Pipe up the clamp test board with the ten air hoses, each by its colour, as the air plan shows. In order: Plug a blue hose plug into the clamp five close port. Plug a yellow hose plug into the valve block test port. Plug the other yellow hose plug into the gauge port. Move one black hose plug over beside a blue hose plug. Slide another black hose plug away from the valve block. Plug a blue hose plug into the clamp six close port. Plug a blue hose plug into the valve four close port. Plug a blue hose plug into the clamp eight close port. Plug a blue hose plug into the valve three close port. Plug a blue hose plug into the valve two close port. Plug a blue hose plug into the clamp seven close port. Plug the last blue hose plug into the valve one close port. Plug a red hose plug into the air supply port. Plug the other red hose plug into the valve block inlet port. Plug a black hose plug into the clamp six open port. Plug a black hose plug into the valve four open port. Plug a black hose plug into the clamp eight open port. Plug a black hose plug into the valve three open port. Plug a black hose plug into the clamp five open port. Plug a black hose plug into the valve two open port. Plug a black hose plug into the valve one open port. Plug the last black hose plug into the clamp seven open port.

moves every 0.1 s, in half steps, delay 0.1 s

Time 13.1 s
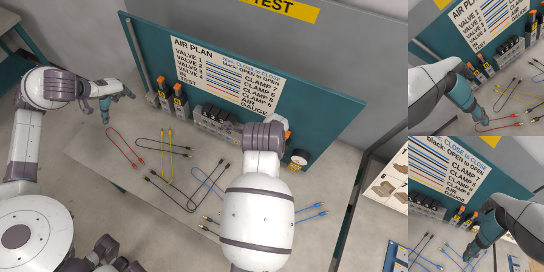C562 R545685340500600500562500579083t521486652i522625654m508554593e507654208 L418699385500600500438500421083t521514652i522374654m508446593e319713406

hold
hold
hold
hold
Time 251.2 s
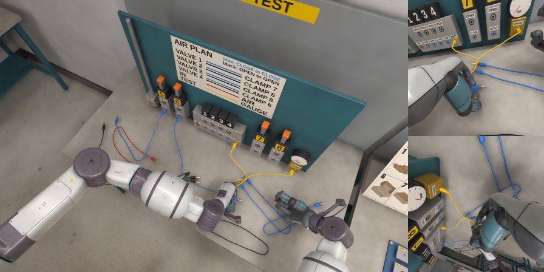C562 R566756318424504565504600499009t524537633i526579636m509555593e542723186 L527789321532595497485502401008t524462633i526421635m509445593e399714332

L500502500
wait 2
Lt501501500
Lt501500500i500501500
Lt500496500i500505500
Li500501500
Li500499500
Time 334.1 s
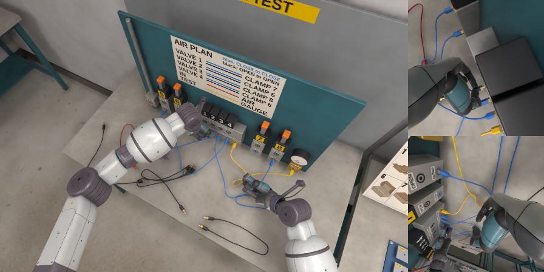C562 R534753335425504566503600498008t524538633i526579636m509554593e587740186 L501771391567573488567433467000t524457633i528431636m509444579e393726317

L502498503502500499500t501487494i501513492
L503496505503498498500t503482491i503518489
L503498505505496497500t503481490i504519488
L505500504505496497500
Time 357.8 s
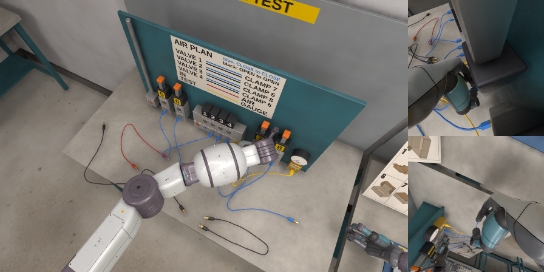C562 R627751288424503565503600498008t524538633i526579636m509554593e597727160 L551772367542591508583466455000t521454632i527428636m508444578e446715306

hold
L496502500t503491496i502509495
Lt499500500i500501500
Lt500501500i500499500
hold
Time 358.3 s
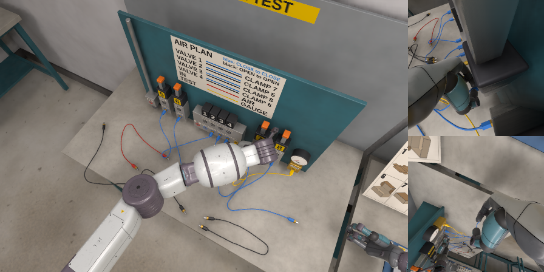C562 R627751288424503565503600498008t524538633i526579636m509554593e597727160 L550772367542591508583466455000t521455633i527428636m508444578e445715306

Lt500500499i500498500
Lt500501499i500498500
Lt499504500i499495500m500500501
Lt501507500i499494499m500501506
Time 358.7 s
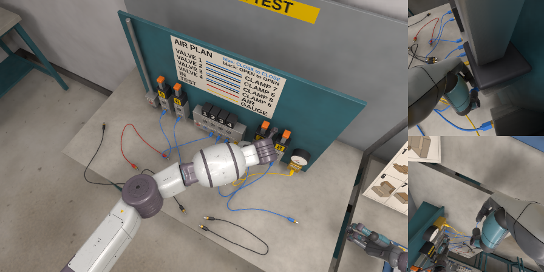C562 R627751288424503565503600498008t524538633i526579636m509554593e597727160 L550772367542591508583466455003t521458632i527425636m508444579e445715306

Lt502507500m500500507
Lt503503501i500498500m500500507
Lt502500501m500500507
Lm500501506
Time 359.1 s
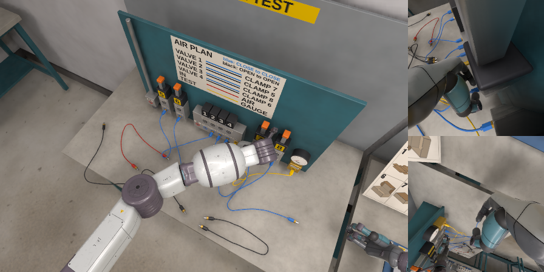C562 R627751288424503565503600498008t524538633i526579636m509554593e597727160 L550772367542591508583466455010t524463633i526421636m508445587e445715306

Lt500499500m500501505
hold
hold
L494490497m500500501
L488478491
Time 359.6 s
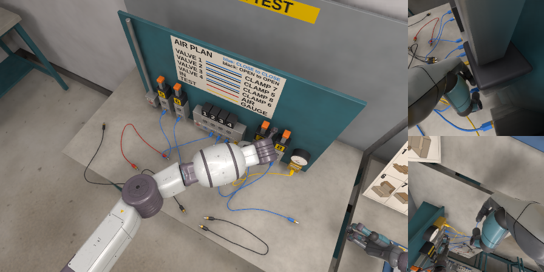C562 R627751288424503565503600498008t524538633i526579636m509554593e597727160 L550772367542591508583466455009t524463633i526421636m508446592e445715307

L478468485e469486518
L471466477
L469468469
L471474466
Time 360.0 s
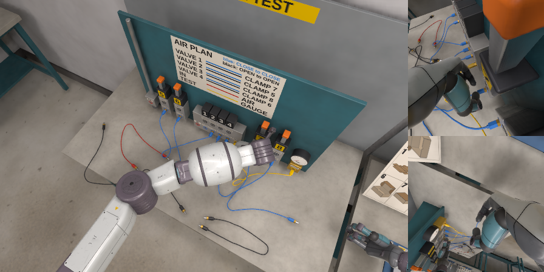C562 R627751288424503565503600498008t524538633i526579636m509554593e597726160 L545765364542590508583466455009t524462633i526421636m508446593e437713311

L484484477
hold
hold
hold
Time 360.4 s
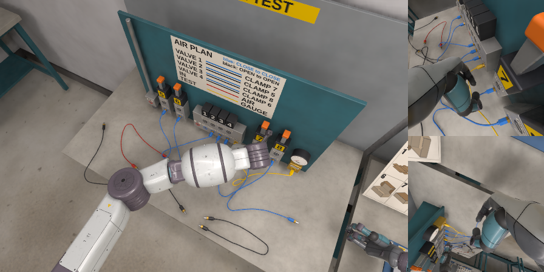C562 R627751288424503565503600498008t524538633i526579636m509554593e597726160 L543763360542591508583466455009t524462633i526421636m508446593e434713312

L506494485501508502500
L510488469502516503500
L515482453505524504500
L518482442506530506500e492486507
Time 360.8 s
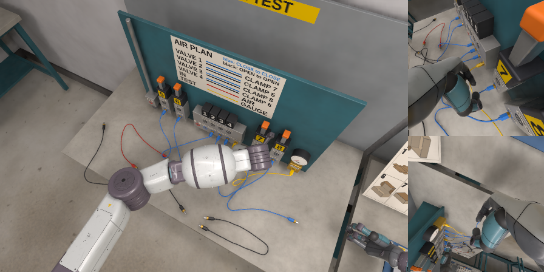C562 R627751288424503565503600498008t524538633i526579636m509554593e597726160 L544761356541591506580468449009t524462633i526421636m508446593e433713312

L521486435507532505500
L524490436506532506500
L526494440506532506500
L529494445506532506500
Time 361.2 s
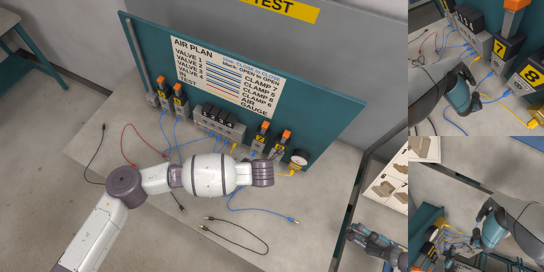C562 R627751288424503565503600498008t524538633i526579636m509554593e597727160 L548759343538593502567474431009t524462633i526421636m508446593e433711313

L528496448507532505500e510486497
L530494451507532505500
L531498453507534505500
L531506453506534503500
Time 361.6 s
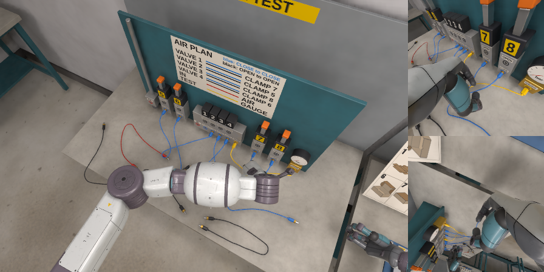C562 R627751288424503565503600498008t524538633i526579636m509554593e597726160 L554758332534594499551480416009t524462633i526421636m508446593e435709312

L534510455507532501500
L534514455509532500500e508502498
L537520456508532498500
L538522458508532498500
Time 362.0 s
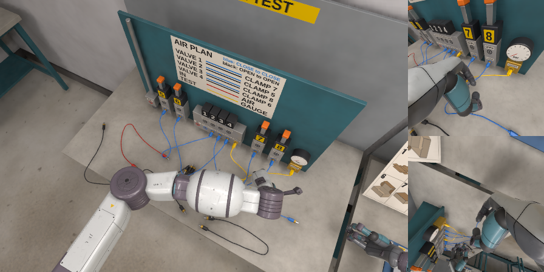C562 R627751288424504565503600498008t524538633i526579636m509554593e597727160 L561760323532595497530487406009t524462633i526421636m508446593e437709311

L537526461508532498500e510506494
L538528462509532500500
L538532462509532500500
L540536461508532498500
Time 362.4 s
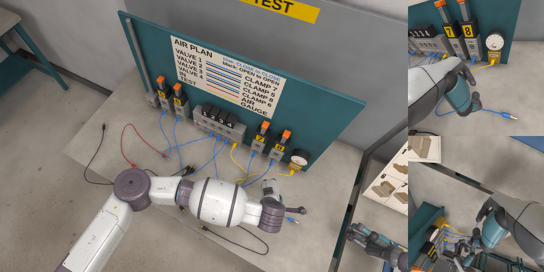C562 R627751288424503565503600498008t524538633i526579636m509554593e597726160 L569765314531595495508492401009t524462633i526421636m508446593e440711309

L538540462508532498500e510516494
L535542464508532498500
L532542468508530498500
L531536473506526499500
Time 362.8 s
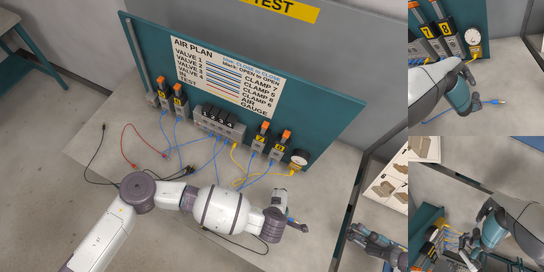C562 R627751288424504565503600498008t524538633i526579636m509554593e597727160 L576774307530595494485498401009t524462633i526421636m508446593e443714308

L523530480504518500500
L516522488503512498500e505504497
L507512496501508497500
hold
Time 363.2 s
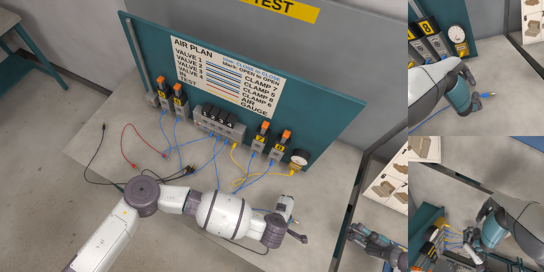C562 R627751288424504565503600498008t524538633i526579636m509554593e597727160 L581779303530595493473502404009t524462633i526421636m508446593e445716307

L498500501500500500500
hold
hold
L509512495
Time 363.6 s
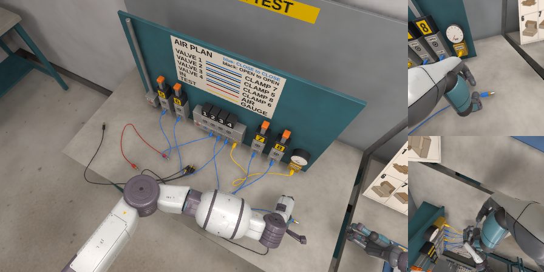C562 R627751288424504565503600498008t524538633i526579636m509554593e597727160 L581779303530595493472502404009t524462633i526421636m508446593e445716307

L517524490500502500500
L523532487502504499500
L523530487502504499500
L514530492
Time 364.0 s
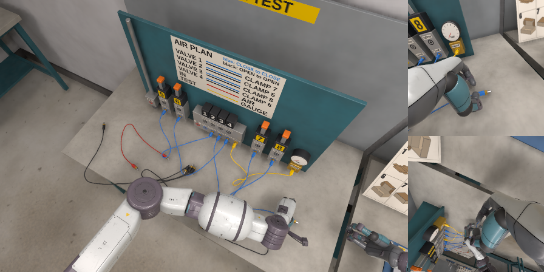C562 R627751288424504565503600498008t524538633i526579636m509554593e597727160 L584784301530595493471502404009t524462633i526421636m508446593e448719304

L506526499
L501520502e501506497
L501514502
L500508500
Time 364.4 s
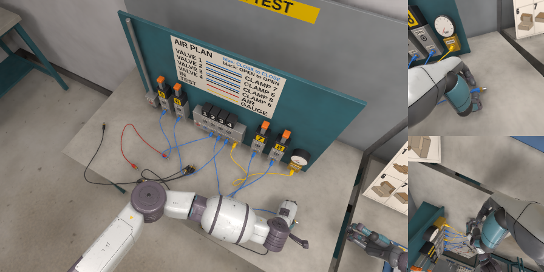C562 R627751288424504565503600498008t524538633i526579636m509554593e597727160 L586789301530595493470502405009t524462633i526421636m508446593e449721303

hold
hold
hold
Lt500498501i500504500
Lt500496501i501506500
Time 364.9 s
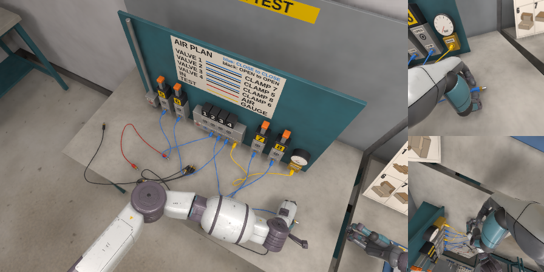C562 R627751288424503565503600498008t524538633i526579636m509554593e597727160 L586789300530595493470502405007t524461633i526422636m508446593e449721303

Lt500496500
Lt500497500i501506500
Lt499497500i500505500
Lt500502500i500501499
Lt500500499i500502498m500500498
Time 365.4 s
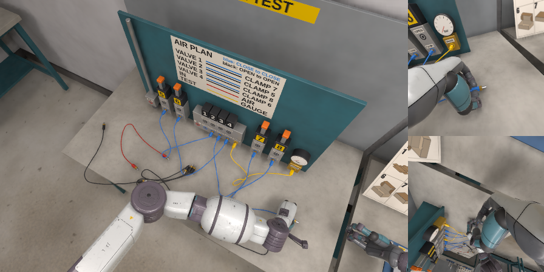C562 R627751288424503565503600498008t524538633i526579636m509554593e597727160 L586789300530595493470502405001t524458633i527428636m508446593e449721303

Lt500499498m500501496
Lt500497499i501504499
Lm500500496
Lm500500496
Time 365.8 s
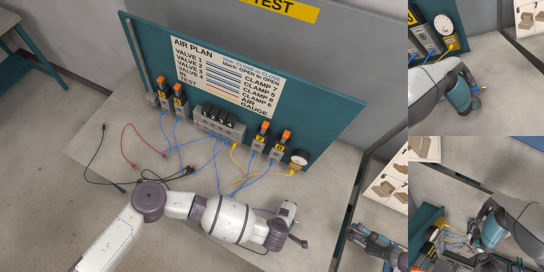C562 R627751288424503565503600498008t524538633i526579636m509554593e597727160 L586789300530595493470502405000t525458632i527429635m508447589e449722303

Lm500500496
Lt500497499m500500496
L500498500m500500496
L502492499
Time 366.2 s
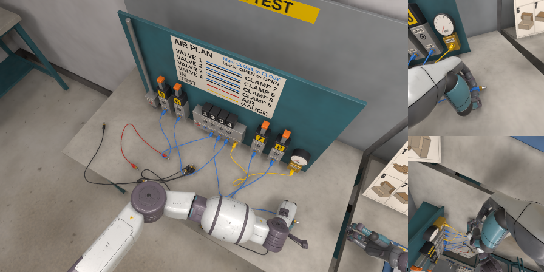C562 R627751288424503565503600498008t524538633i526579636m509554593e597727160 L585789300530595493470502405000t525458633i528429636m508446583e449721303

L502484499t500496499m500499498
L500480500
L501478502t500498500m500499501
L500478500i500502499m500500502
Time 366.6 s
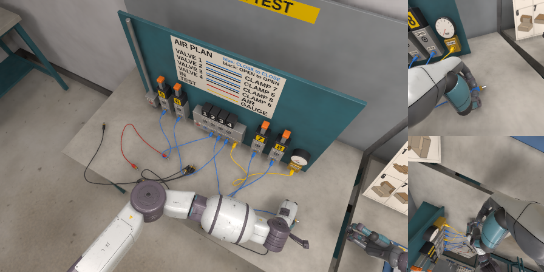C562 R627751288424503565503600498008t524538633i526579636m509554593e597727160 L586786301530595493470502405000t524457633i528430635m508445582e449720303

L500476500m500500503
L500476500e499482503
L500482500
hold
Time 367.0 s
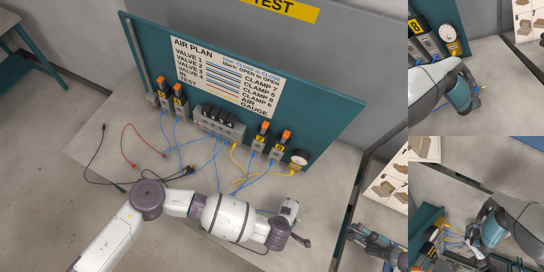C562 R627751288424503565503600498008t524538633i526579636m509554593e597726160 L586781301530595493470502405000t524457633i527430635m508445584e449717304

hold
hold
hold
R491500505 L488484491498498501500t500496498i500503498
R480500509 L474468482496494500500i501504498m500500497
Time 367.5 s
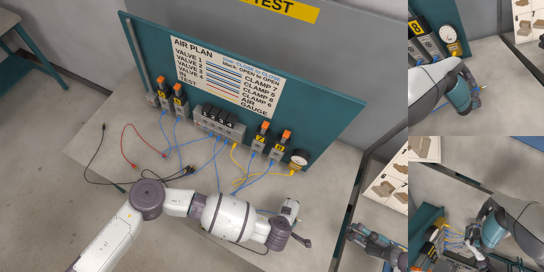C562 R627751288424503565503600498008t524538633i526579636m509554593e597727160 L585781300530595493470502404000t524457633i527430635m508445584e448717304

R467500514 L458450475494492501500t501495498i501505498e476476518
R460500518 L448446472493490504500t501494497i501506497m500500496
R455502518502500499500 L441440469493490504500t501493497i501507497m500499497
R455504518 L434444468491490505500t501492497i501508496e464474522
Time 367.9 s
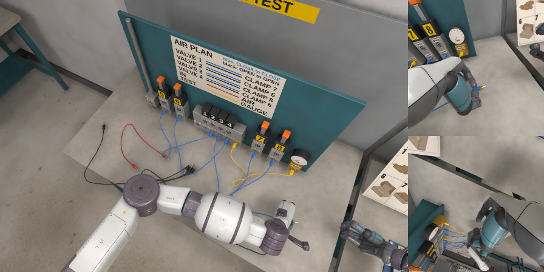C562 R620751291424504565503600498008t524538633i526579636m509554593e597728159 L577771295530595491476498403000t525457633i527430635m509445581e442713308

R458504519 L431444472491490505500t501491496
R459504521 L431444475491488505500t501490496i502509495
R460502518500502500500 L427448477490488503500m500500499e461474520
R461504517 L424450479489488504500t501489495i502511494
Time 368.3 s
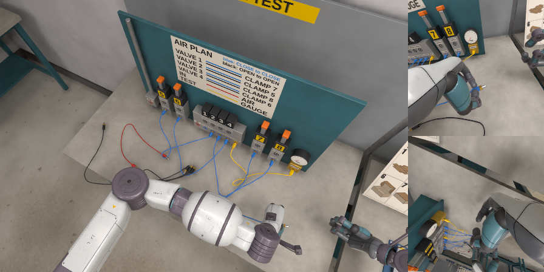C562 R611752295424503565503600499008t524538633i526579636m509554593e596730157 L563760289529595488484493402000t525456633i527430636m509444579e434708313

R461502517 L419454483489486504500
R461504520 L420458485487484505500
R460504523 L418466489487482505500e450490517
R460504523 L414468491486482503500
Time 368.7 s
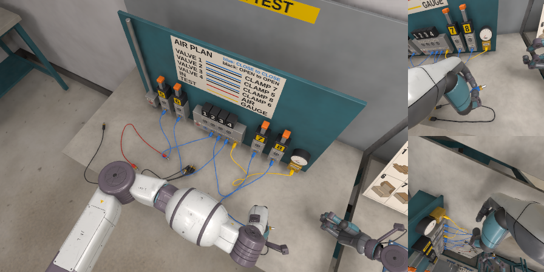C562 R603753299425504566504600498008t524538633i526579636m509554593e596732158 L547751286530594484495485401000t525456633i527430636m509444578e424706316

R459502521e498500505 L409468494488484502500
R458502519 L407472495488484502500
R461500520 L407474502488484502500e428486515
R462502522 L408482508487484505500e421460515
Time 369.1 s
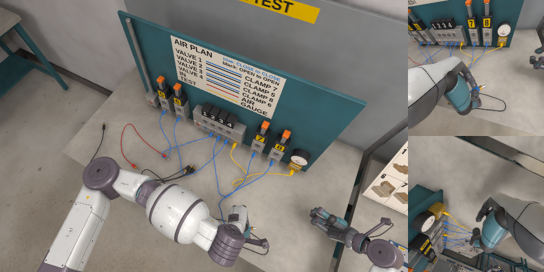C562 R595753303425504566503600499008t524538633i526579636m509554593e595733159 L528745284532593480507477403000t525456633i527430636m509444578e410705320

R462502522 L409482514486484503500e416456513
R461500520 L411482521486482503500
R458508519 L415494532483480503500
R460496523e495498512 L424492548485478502500e412502499
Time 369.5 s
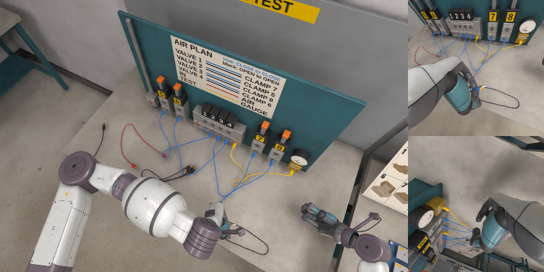C562 R587754307425504566503600498008t524538633i526579636m509554593e595735161 L510742287533591476519468407000t525456633i527430636m509444578e392700322

R459502521 L428500559486474499500
R461502520 L433500565487472498500t501493497i502508496
R458504519 L438504569487472498500t500496498i501505497
R459500521 L445504573489474497500e425504489
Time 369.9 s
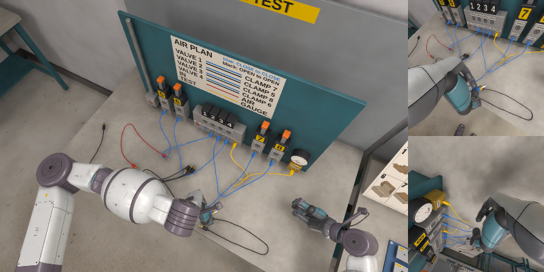C562 R578754312425504566503600499008t524538633i526579636m509554593e594735164 L496741299540588473534459416000t525456633i527430636m509444578e374703320

R461500520 L446508579489474497500
R462500522 L447510581490474499500
R463500523 L450508583490474499500
R462504522 L455508583489474497500e448502486
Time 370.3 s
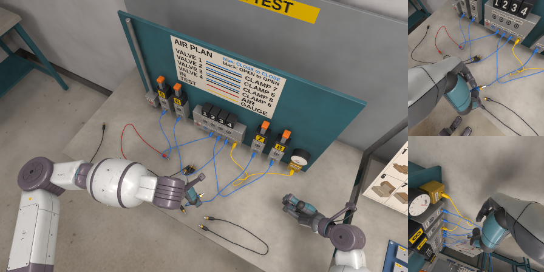C562 R570754316425504566504600499008t524538633i526579636m509554593e593737167 L485743315546585474548452427000t524457633i527430636m509444578e361704318

R460504523 L458512584489474497500
R460502523 L461514586491472496500
R460504523 L468520585491472496500t500494498i501506497
R460502523 L476520584493474495500t501493497i502507496
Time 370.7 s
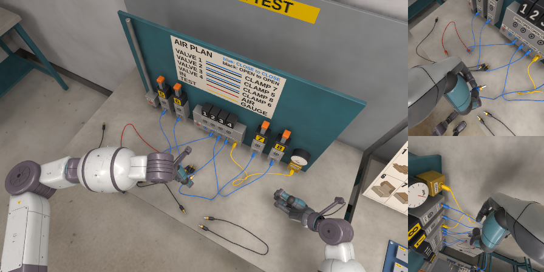C562 R562754320425504566504600499008t524538633i526579636m509554593e591738172 L477745333553582477559445441000t524457633i527430636m509444578e353705315

R461502524e497500523 L483522583495476496500t501492497i502508496e491506496
R460500523 L488526580495478496500t501491496i502510495
R460498523 L494532579495480496500t501490496
R462500522 L501534580498482497500i502511494
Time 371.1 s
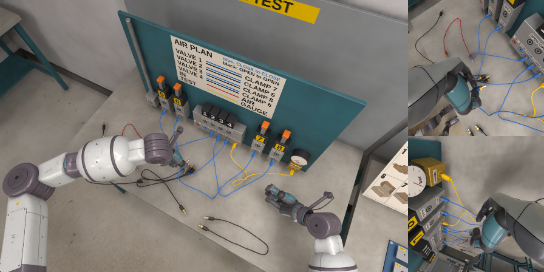C562 R554755325425504566503600499008t524538633i526579636m509554593e590739176 L474750350559579482566440454000t525456633i528430636m509444578e353708315

R464502522 L509538580498482497500
R462502522 L515540579498482497500t501490495
R459500521 L521544578497480495500
R460500518 L527542577497482495500
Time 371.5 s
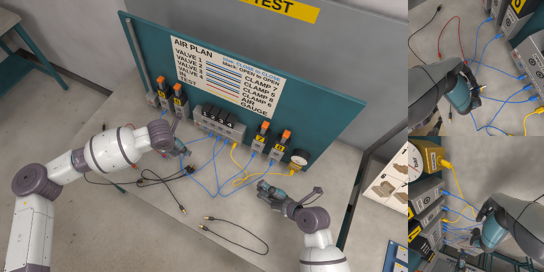C562 R546755330425503566503600499008t524538633i526579636m509554593e588740181 L476758366563577487570437465000t525456633i529430636m509444578e359712316

R458502519 L534542573502490495500
R458502519 L541542569506500494500
R464502518e494500522 L540540562508506493500
R470500517 L537534557509508492500
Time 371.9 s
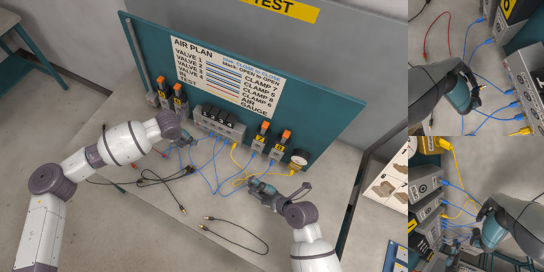C562 R538755334425504566503600499008t524538633i526579636m509554593e587741185 L483766381566574490568435468000t525456633i529430636m509444578e370716318

R476500514 L529526543508506493500
R484498512 L525518527506504494500
L514508513
R498500501 L506502503e501496502
